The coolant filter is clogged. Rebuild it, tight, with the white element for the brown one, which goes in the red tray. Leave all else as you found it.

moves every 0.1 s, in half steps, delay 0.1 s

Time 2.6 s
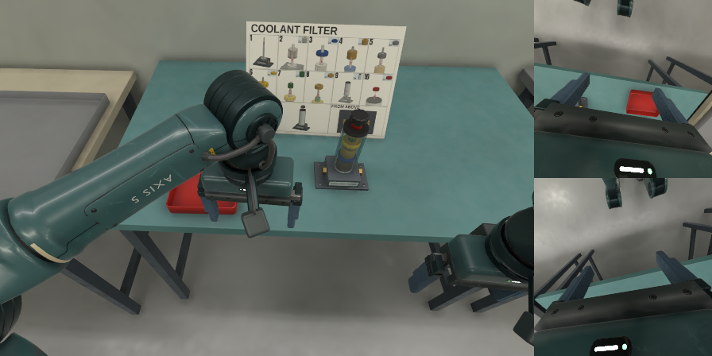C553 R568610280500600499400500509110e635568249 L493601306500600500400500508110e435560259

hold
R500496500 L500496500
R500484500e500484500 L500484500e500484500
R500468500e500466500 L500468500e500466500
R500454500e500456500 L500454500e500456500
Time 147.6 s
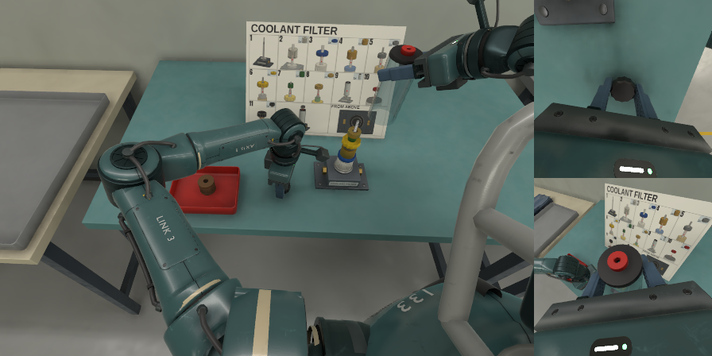C553 R554577372446556563576500565056e649579311 L508657358500600500471500404039e448587315

R452496495502494499500
R466504498500496500500
R477506500
R488506500501498502500
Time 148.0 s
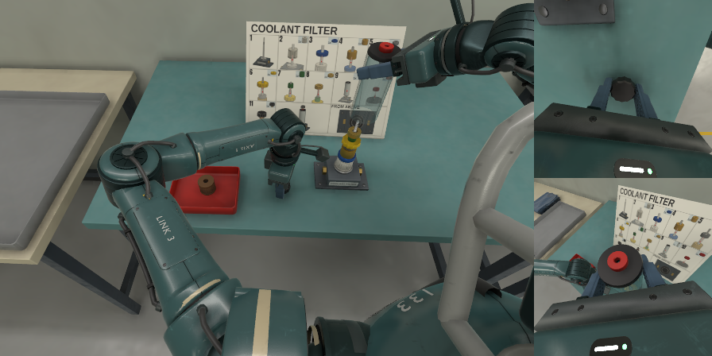C553 R545576371444556561573500568056e642576315 L508657358500600500471500404039e448587315

hold
R500500500
hold
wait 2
R500502500 L500494500
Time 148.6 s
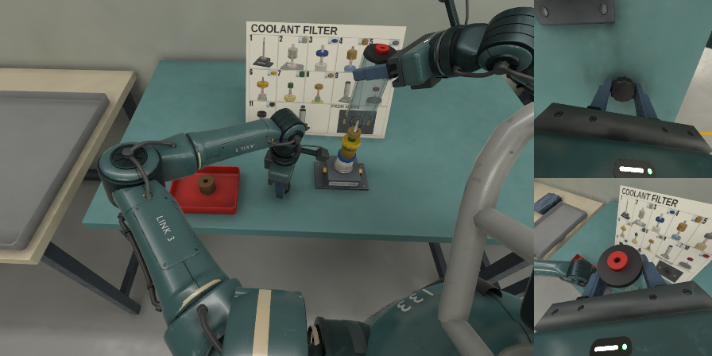C553 R544577372443556560573500568056e641577316 L508657358500600500471500404039e448587315

R500508500 L500486500500498500500
R498520501 L500474500500490500500
R498530501e506508499 L498464501500480500500
R498544501 L497452502500466500500
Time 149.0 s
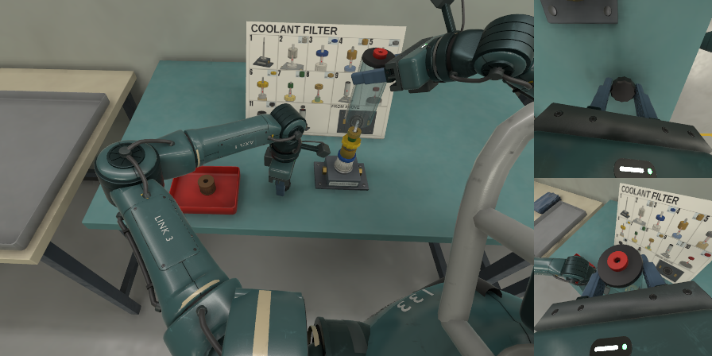C553 R544580372443556560573500568056e641578316 L508653358500600500476500403039e448585315

R500552500 L497446502500454500500e497472495
R500560500499500498500 L495446503500444500500e496470493
R502562499 L492446503500438500500e496474493
R499564498 L493446504500436500500e500476496
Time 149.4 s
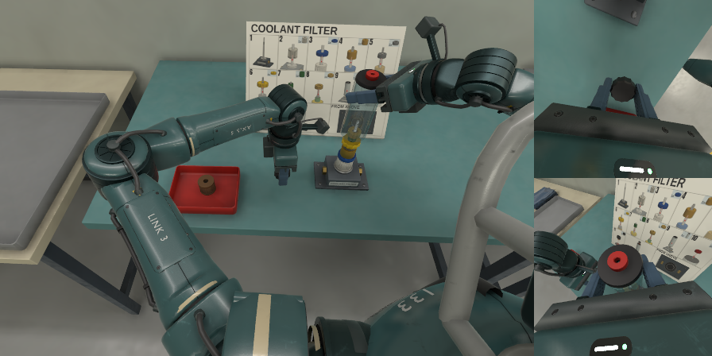C553 R544592372443556560573500568056e643583315 L507642358500600500513500401039e447580314

R500564500 L493446504500436500500e499474494
R500562500 L495446503500436500500
R502560499 L495446503500436500500
R502554499 L495446503500436500500
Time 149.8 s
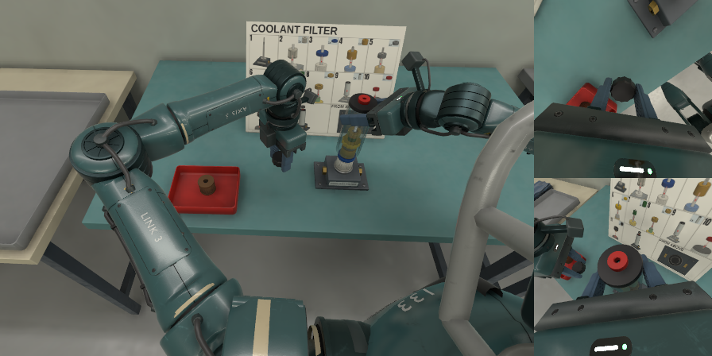C553 R544606372443556560573500568056e644590315 L505630359500600500558500418039e446575313

R500544500 L495444503500436500500
R499532498 L493444504500436500500
R499524498 L493446504500436500500
R502520499 L495446503500436500500
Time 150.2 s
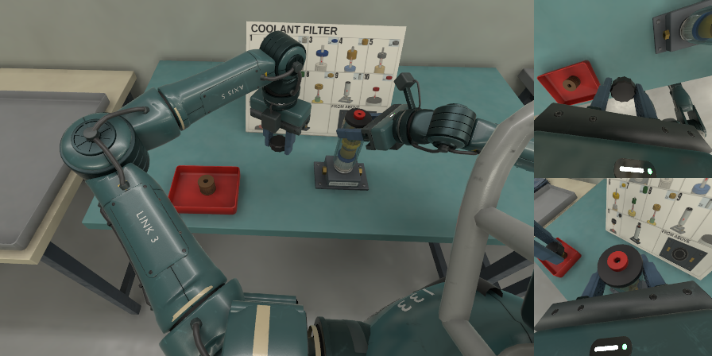C553 R544615372443556560573500568056e645596314 L504618360500600500589500455039e447569312

R501518502 L495446503500436500500e508468495
R500520500 L493446504500438500500e508470495
R499518498 L493450504500440500500e508472495
R500516500 L495458503500450500500
